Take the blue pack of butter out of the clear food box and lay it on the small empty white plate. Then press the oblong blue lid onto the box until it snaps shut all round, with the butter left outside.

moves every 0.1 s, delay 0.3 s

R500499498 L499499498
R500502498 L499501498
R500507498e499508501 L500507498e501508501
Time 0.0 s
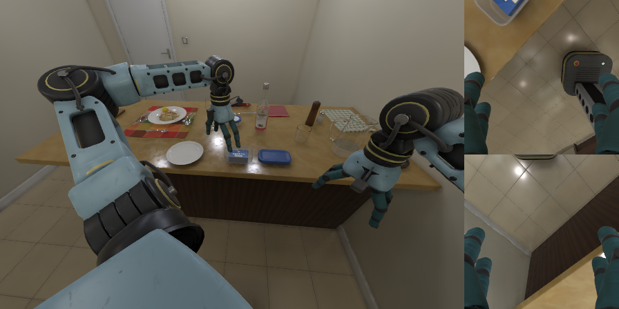C542 R569583303499600501436499576112t519434631i519566631m481566631r481434631e592551233 L491583366500600500564500423112t519566631i519434631m481434631r481566631e425531327

R500515498e499516501 L500515498e501516501
R500523498e499523501 L500523498e501524501
R500529499e500527500 L499529499e500527501
R500530499e500528500 L499530499e500527501
R500527498e500526500 L499527498e500526501
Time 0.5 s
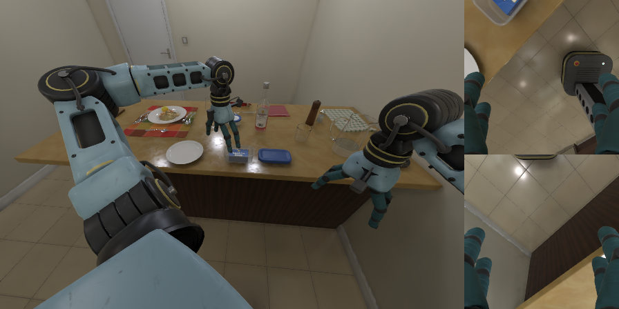C542 R569583303499600501436499576112t519434631i519566631m481566631r481434631e592552234 L491584366500600500564500423112t519566631i519434631m481434631r481566631e425532327

R500525498e500525501 L500524498e501525501
R500523498e499524501 L500523498e501525501
R500523498e499524501 L500522498e501525501
R500523498e499524501 L499523498e501525501
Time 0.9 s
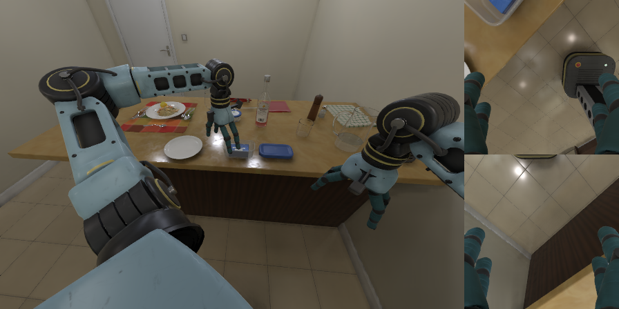C542 R569585303499600501436499576112t519434631i519566631m481566631r481434631e592553233 L491586366500600500564500423112t519566631i519434631m481434631r481566631e425533327

R499524498e499524501 L499523498e501525501
R499523498e499524501 L499523498e501525501
R500521499e499523501 L500521498e501524501
R500515499e498519502 L500515498e501521500
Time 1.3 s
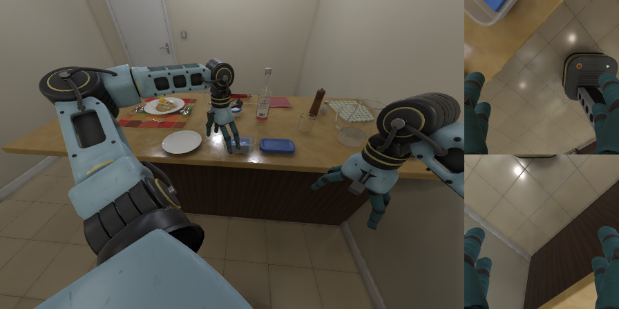C542 R569585303499600501436499576112t519434631i519566631m481566631r481434631e592553233 L491585366500600500564500423112t519566631i519434631m481434631r481566631e425533327

hold
hold
hold
hold
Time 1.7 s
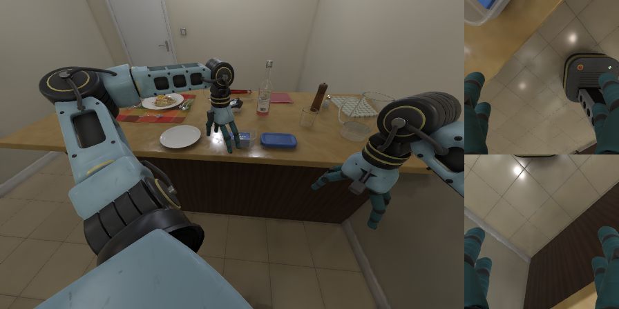C542 R569583303499600501436499576112t519434631i519566631m481566631r481434631e592551233 L491584366500600500564500423112t519566631i519434631m481434631r481566631e425532327

hold
L500500500t500499500i500501500m500501500r500499500
L502500503500497500500t500496501i500506502m500506502r500494502
R500500498 L504500507500494500500t500484504i500525505m500525505r500475505
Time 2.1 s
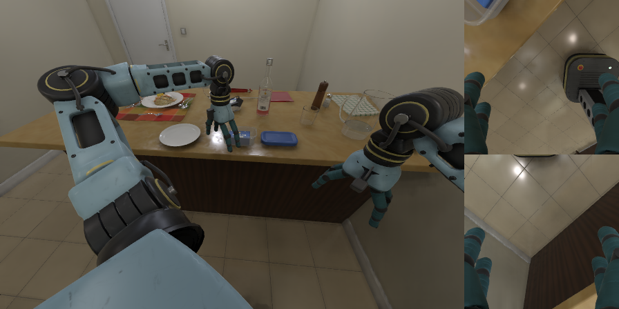C542 R569583303500600501436499576112t519434631i519566631m481566631r481434631e592551234 L491583366500600500564500423112t519566631i519434631m481434631r481566631e425531327

L506501512500492500500t500493502i500511503m500511503r500489503
L507501515501490500500t500481503i500530503m500530503r500470503
L509500517501488500500t500500499i500500499m500500499r500500499
L509500518501487500500t500508497i500487496m500487496r500513496
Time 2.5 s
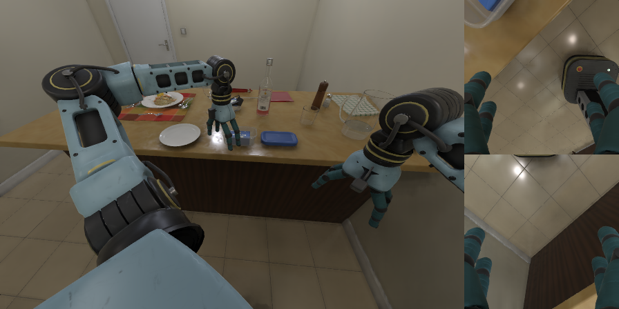C542 R569583303500600501436499576112t519434631i519566631m481566631r481434631e592551234 L493584369500600499568499427091t519555634i519448635m481448635r481552635e428531328

L510501520501486499500
L510501521501486499500
L511501522501485499500
L512501522501485500500
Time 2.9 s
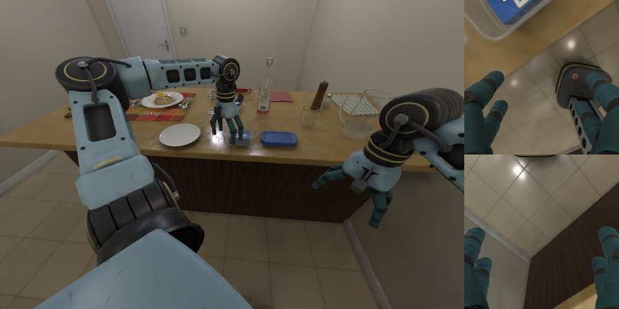C542 R569583303500600501436499576112t519434631i519566631m481566631r481434631e592551233 L495584375499600499577500437092t519557633i519448634m481448634r481552634e432528330

L512501523501484500500
L512501523501484500500
L512501523501485499500
L511501522501485499500
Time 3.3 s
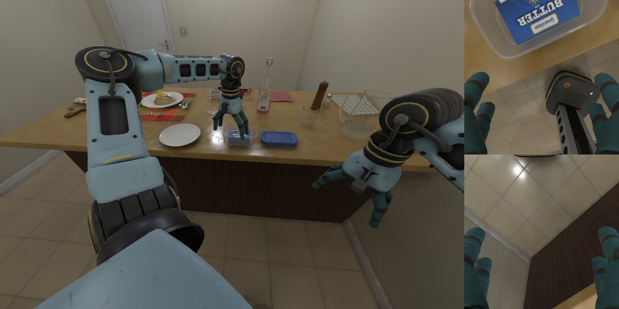C542 R569583303500600501436499576112t519434631i519566631m481566631r481434631e592551233 L500585384499600499589500454108t519562631i519438631m481438631r481562631e443524333

L511500521501486499500
L510500520501486500500
L510500519501487500500
L509501517501488500500
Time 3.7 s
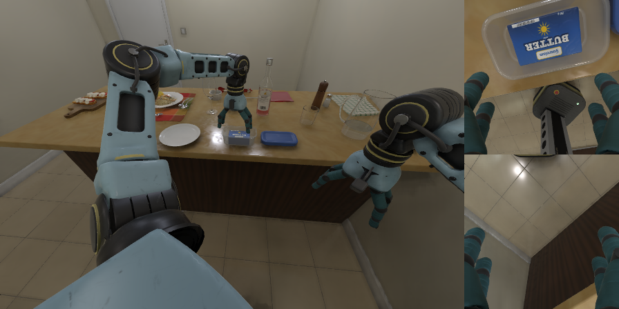C542 R569583303500600501436499576112t519434631i519566631m481566631r481434631e592551233 L503586392500600499595500469108t519562631i519438631m481438631r481562631e450523335

L508501515502490500500
L506500512502492500500
L504500507501495500500
hold
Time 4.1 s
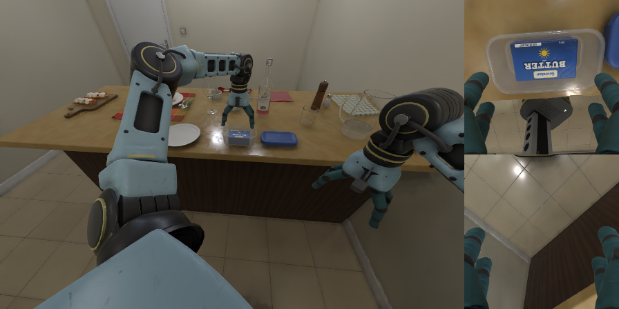C542 R569583303500600501436499576112t519434631i519566631m481566631r481434631e592551233 L507586400500600499599500486108t519562631i519438631m481438631r481562631e461524338

L500499499
hold
hold
hold
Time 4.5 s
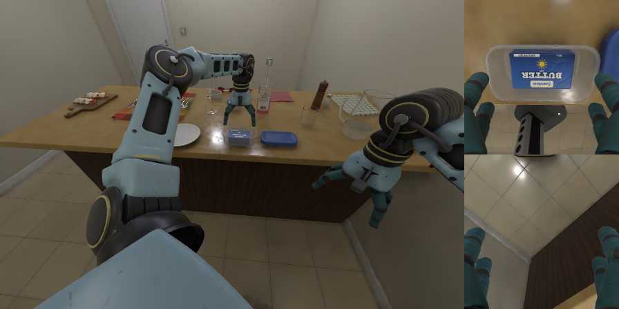C542 R569583303500600501436499576112t519434631i519566631m481566631r481434631e592551233 L508587402500600500600500491108t519562631i519438631m481438631r481562631e464525339

hold
L499498496
hold
hold
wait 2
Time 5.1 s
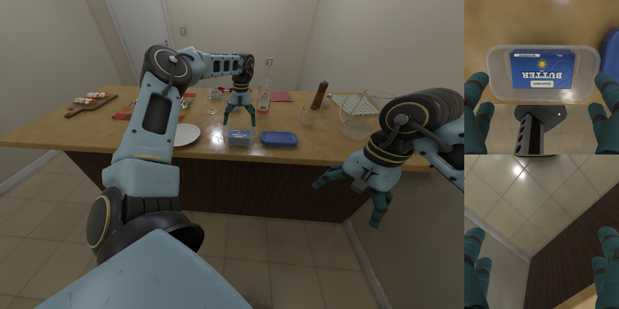C542 R569583303499600501436499576112t519434631i519566631m481566631r481434631e592551233 L508586402500600500600500491108t519562631i519438631m481438631r481562631e464525338

L500500498t500498501i500503501m500503501r500497501
L500502499t500491502i500513503m500513503r500487503
L500504499t500496501i500505502m500505502r500495502
L500505499500499499500t500490502i500516503m500516503r500484503
L500506499t500504499i500494498m500494498r500506498
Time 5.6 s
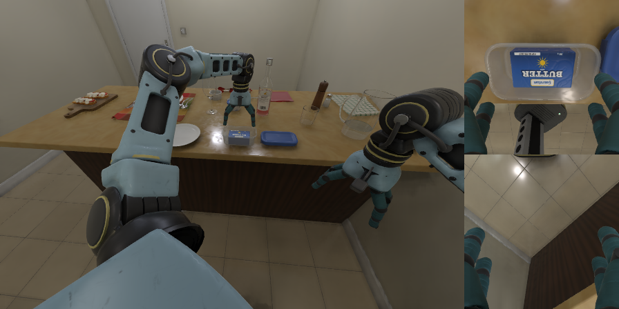C542 R569583303499600501436499576112t519434631i519566631m481566631r481434631e592551233 L508587401500600500600500490103t519560632i519441632m481441632r481559632e464525338

L500506499t500505498
L500506499t500507498
L500506499
L500506499
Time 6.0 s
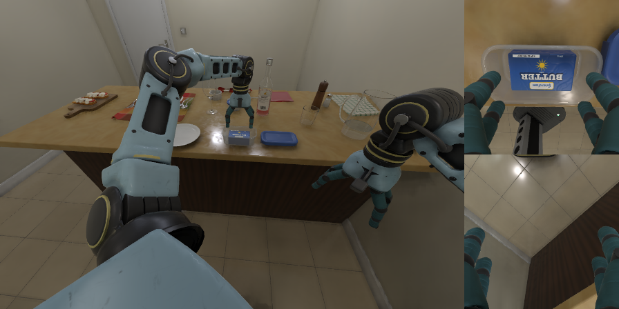C542 R569583303499600501436499576112t519434631i519566631m481566631r481434631e592551233 L508589402501600500600499491092t519555633i519447634m481447634r481553634e464526339

L500505499
L500505499
L500506498
L500506498
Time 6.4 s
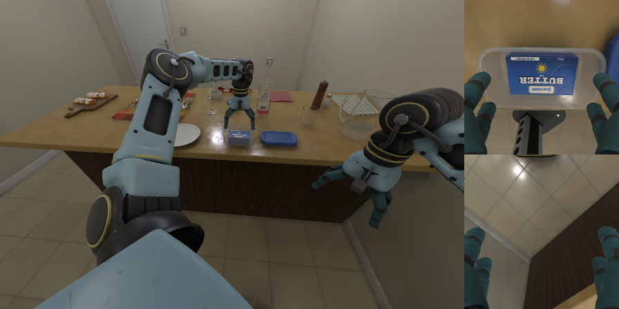C542 R569583303499600501436499576112t519434631i519566631m481566631r481434631e592551233 L508591402500600500600499491105t519561631i519440631m481440631r481560631e464527339

L500506498
L499506499
L499506499
L499505498
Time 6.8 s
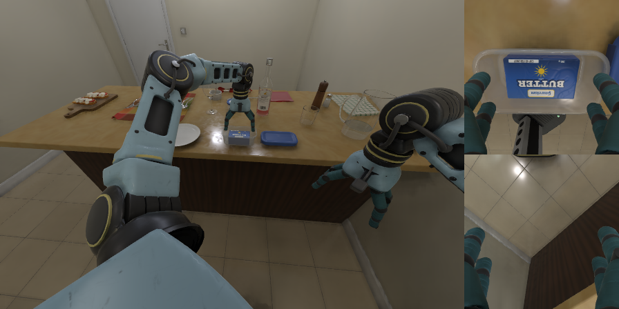C542 R569583303499600501436499576112t519434631i519566631m481566631r481434631e592551233 L508594402500600500600500491105t519561631i519440631m481440631r481560631e464528340

L500505498
L500505498
L500506498500499500500
L500506498
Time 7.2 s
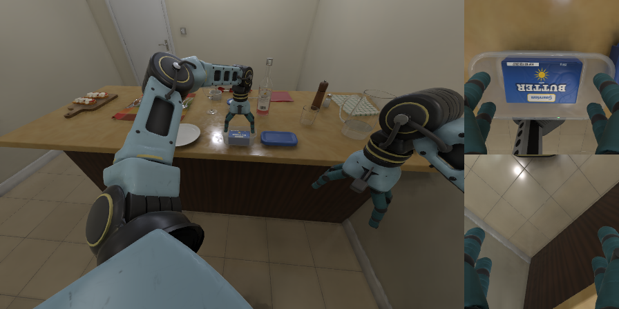C542 R569583303499600501436499576112t519434631i519566631m481566631r481434631e592551233 L508596402501600500600499491105t519561631i519440631m481440631r481560631e464528340

L499506498
L499506498
L500506498
L500506498
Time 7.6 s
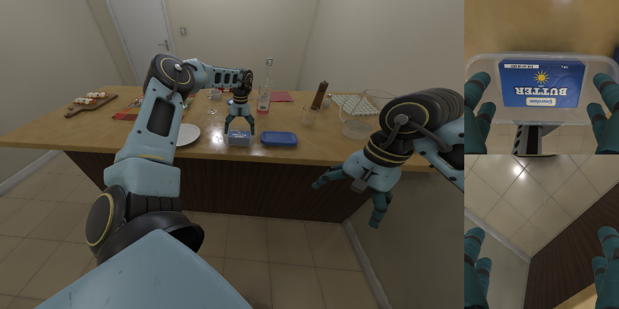C542 R569583303499600501436499576112t519434631i519566631m481566631r481434631e592551233 L508598402500600500600500492105t519561631i519440631m481440631r481560631e464529340

L500506498
L500506498
L500506499
L500506499
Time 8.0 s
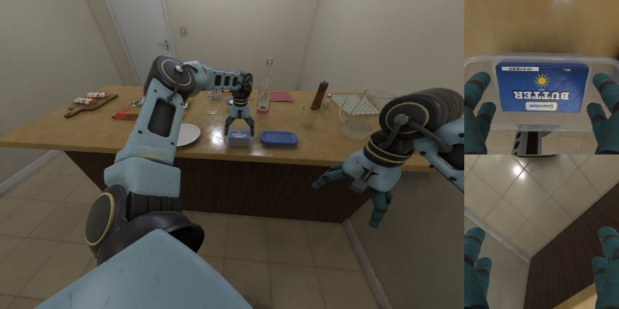C542 R569583303499600501436499576112t519434631i519566631m481566631r481434631e592551233 L508601402501600500600499492104t518560631i519440631m481440631r481560631e465530341

L499507499m500499499
L500507499t501502499m500498499
L500508499t501503499i500498499
L500507499r500502499
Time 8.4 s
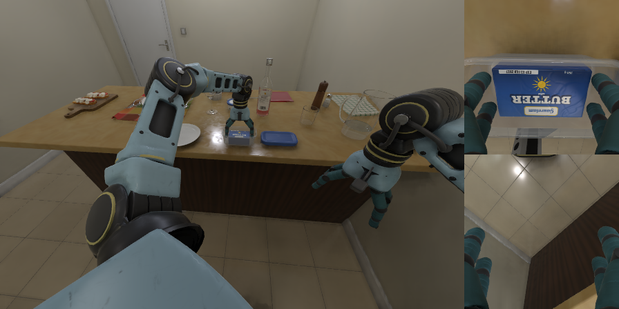C542 R569583303499600501436499576112t519434631i519566631m481566631r481434631e592551234 L509603403501600500600499492102t518559632i519441632m481441632r481560632e465531341

L500498499m500496499
Lt501505499i500496499
Lm500495499r500503499
Lt501505498i500495498m500494498
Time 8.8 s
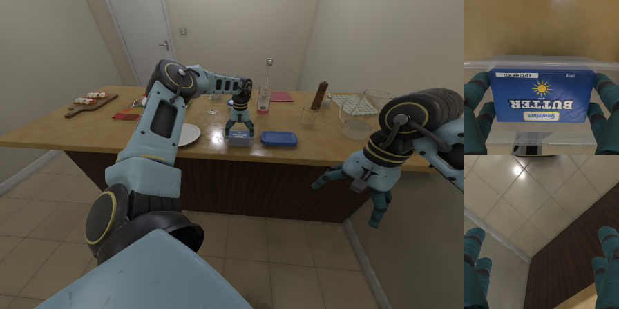C542 R569583303500600501436499576112t519434631i519566631m481566631r481434631e592551234 L509605403501600500600499492100t518558632i519442632m481442632r481559632e465532342

L499497497i500494498r500504499
Lt501506498m500493498
Li500493498m500492498
Lt501501499i500499499m500498499r500501499
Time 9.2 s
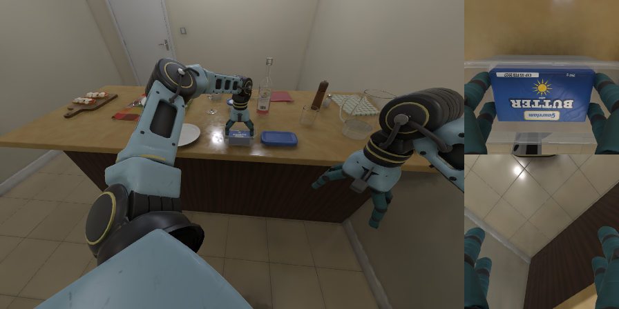C542 R569583303500600501436499576112t519434631i519566631m481566631r481434631e592551233 L508605402500600500600499492101t518559632i519442632m481442632r481559631e465531341

L500499498t500493501i500510502m500509502r500490502
L500500498t500485502i500522502m500521502r500478502
L500501498t500481502i500529502m500529502r500471502
Lt500491502i500515502m500515502r500485502
L500502498t500500501i500502501m500502501r500498501
Lt500502500i500499500m500499500r500501500
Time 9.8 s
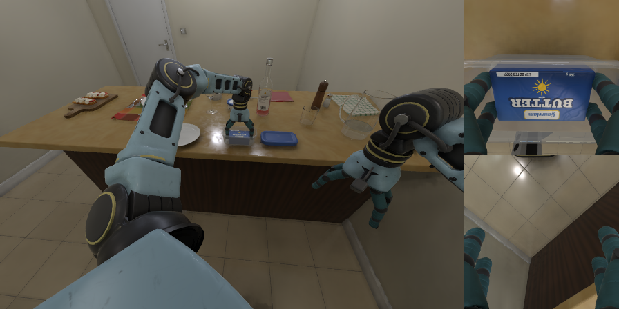C542 R569583303499600501436499576112t519434631i519566631m481566631r481434631e592551233 L509605402501600500600499492095t519556632i519445632m481444632r481556632e465531341

L500503498r500501500
Lt500498500i500503500m500503500r500497500
Lt500494501i500510502m500510502r500491502
L500500498t500490501i500517502m500517502r500484502
Lt500495501i500509502m500509502r500492502
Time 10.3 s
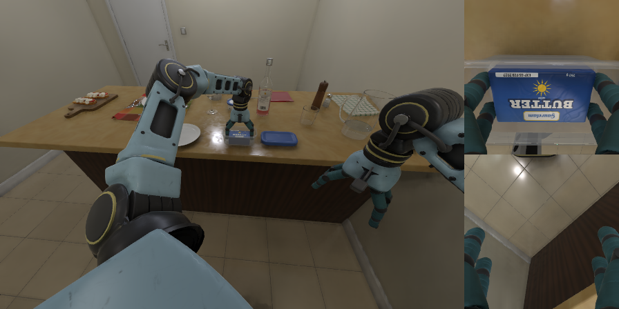C542 R569583303499600501436499576112t519434631i519566631m481566631r481434631e592551233 L509605402501600500600499492100t519558631i519442632m481442632r481558632e465531341

Lt500498501i500506501m500506501r500495501
Lt500493502i500514502m500514502r500487502
Lt500485502i500524502m500524502r500477502
Lt500484502i500526502m500526502r500475502
hold
Li500526502m500526502
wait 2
L500496498
L500492498
L500487498
L500483498
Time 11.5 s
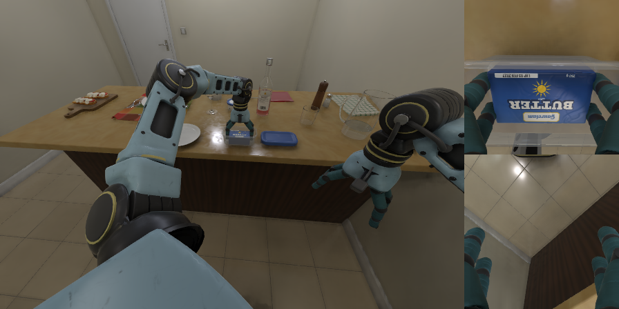C542 R569583303499600501436499576112t519434631i519566631m481566631r481434631e592551233 L509605402500600500600500492095t519556632i519444632m481444632r481556632e465532341

L500481498
L499479498
L500479498
L500479498
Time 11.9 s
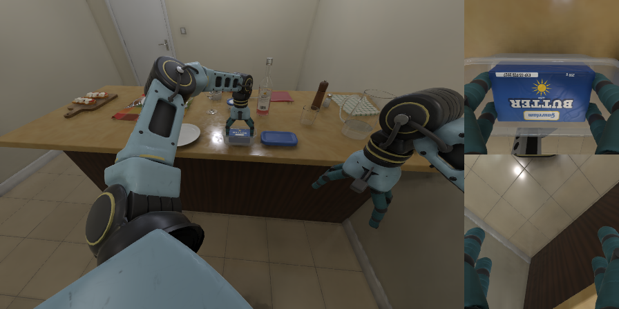C542 R569583303500600501436499576112t519434631i519566631m481566631r481434631e592551233 L509601402501600500600499492095t519556632i519445632m481445632r481556632e465530340

L500480498
L500480498
L500480498
L500481497
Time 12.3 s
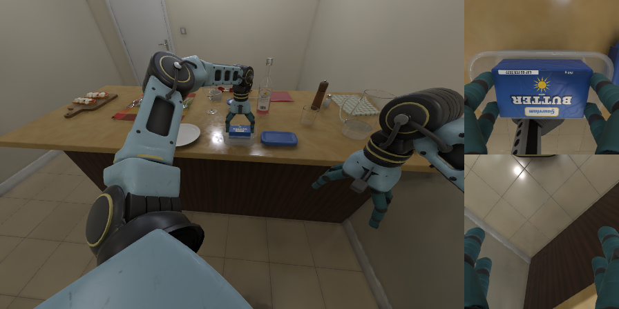C542 R569583303499600501436499576112t519434631i519566631m481566631r481434631e592551233 L509594402501600500600499492095t519556632i519445632m481445632r481556632e465528339

L500484498
L499487498
L499491498
hold
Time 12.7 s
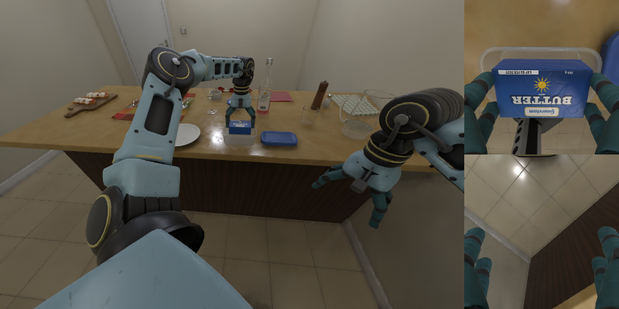C542 R569583303499600501436499576112t519434631i519566631m481566631r481434631e592551233 L509588402501600500600499492095t519556632i519445632m481445632r481556632e465526339

hold
hold
hold
hold
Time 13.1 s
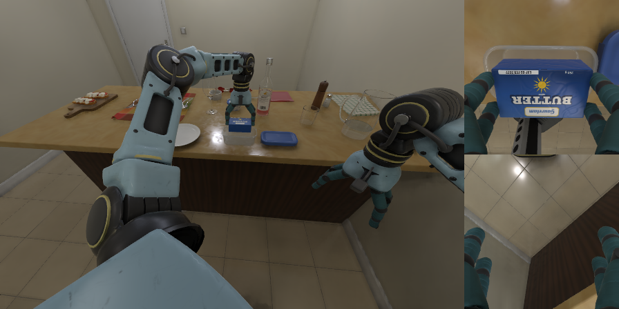C542 R569583303499600501436499576112t519434631i519566631m481566631r481434631e592551233 L509586402500600500600499492095t519556632i519445632m481445632r481556632e465525338

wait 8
L495498499
L490498499
L485498500
L483498500
L481497500
L480498500
L479498500
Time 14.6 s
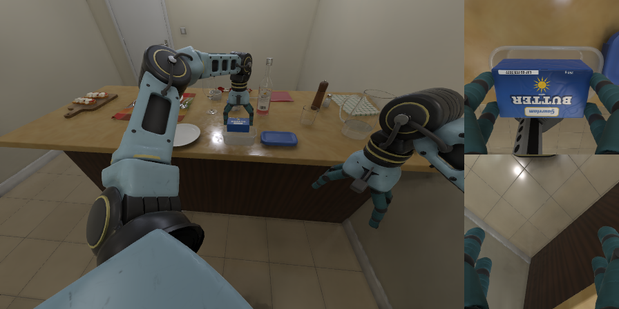C542 R569583303499600501436499576112t519434631i519566631m481566631r481434631e592551233 L506586403501600500600499492095t519556632i519445632m481445632r481556632e463525338

L477498500
L476498500
L475498500
L474498501501501501500
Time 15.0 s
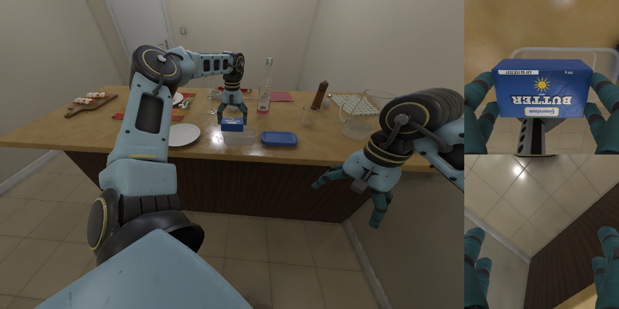C542 R569583303499600501436499576112t519434631i519566631m481566631r481434631e592551233 L498586404501600500600499492095t519556632i519445632m481445632r481556632e457525338

L474497501
L473498501
L473498501
L472499502
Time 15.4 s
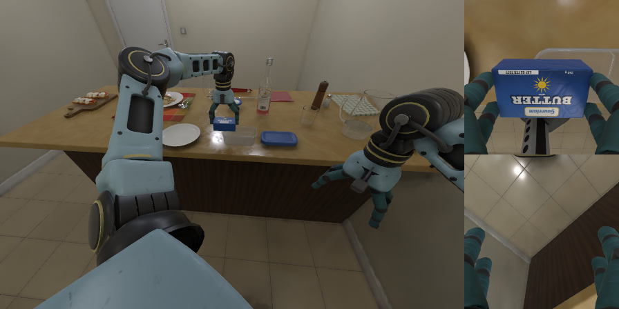C542 R569583303499600501436499576112t519434631i519566631m481566631r481434631e592551233 L491586405501600500600499492095t519556632i519445632m481445632r481556632e452526337

L472498502
L471498501
L471498501
L470500501
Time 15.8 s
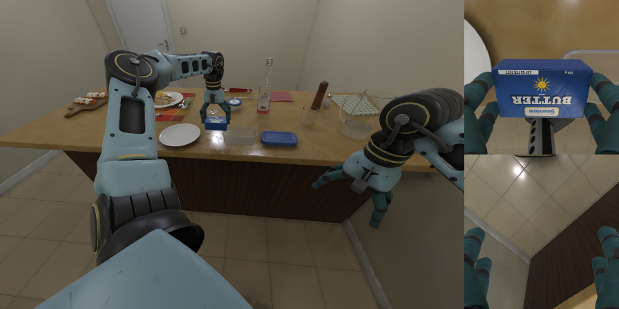C542 R569583303499600501436499576112t519434631i519566631m481566631r481434631e592551233 L480586406500600500600500491095t519556632i519445632m481445632r481556632e445528336

L470501502
L470502502
L471502502
L471504501
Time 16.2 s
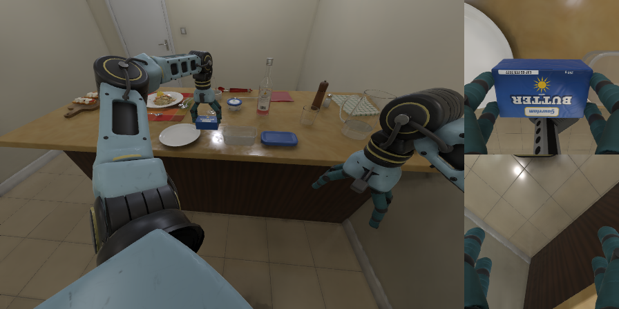C542 R569583303499600501436499576112t519434631i519566631m481566631r481434631e592551233 L469586407501600500600500491095t519556632i519445632m481445632r481556632e440530335

L471505501
L472506501r500475502
L473506501
L474506501
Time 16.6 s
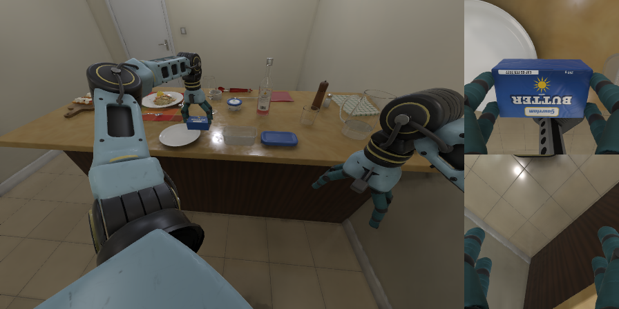C542 R569583303499600501436499576112t519434631i519566631m481566631r481434631e592551233 L459588409500600500600500491095t519556632i519445632m481445632r481556632e436533334

L476507501
L477507500
L478507500
L480507499
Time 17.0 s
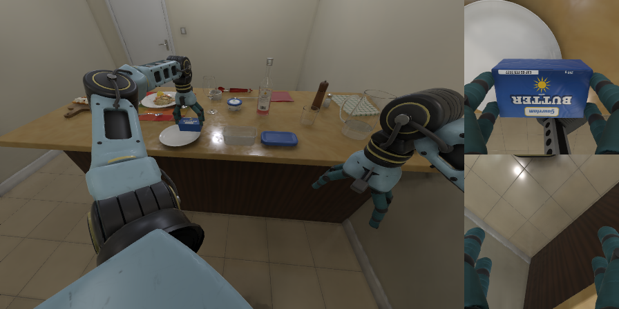C542 R569583303499600501436499576112t519434631i519566631m481566631r481434631e592551233 L449591410500600500600500491095t519556632i519445632m481445632r481556632e434536334

L482507499
L484506499
L486507499
L487507498
